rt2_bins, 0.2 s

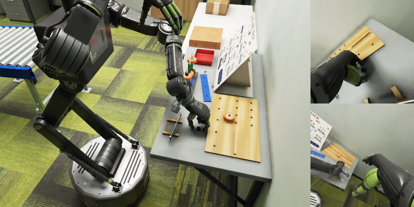R 405 -136 1281, 0 0 -100, 100 0 0, 96, tips 15 -12 123, 21 106 124, 4 106 125, -13 107 122, -28 104 102. L 555 -84 814, 0 0 -100, -100 0 0, 20, tips 15 -22 124, 15 -72 125, 7 -43 72, -10 -41 64, -22 -40 58. Base. Camera 595 -816 1599, -22 71 -67, 96 27 -3

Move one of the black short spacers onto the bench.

0 128 128 128 128 128 128 0 128 128 128 128 128 128 128 128 128 128 128 128 128 128 128 128 128 133 128 128 128 221 129 121 127 129 134 127 129 127 128 128 129 128 129 129 128 128 128 128
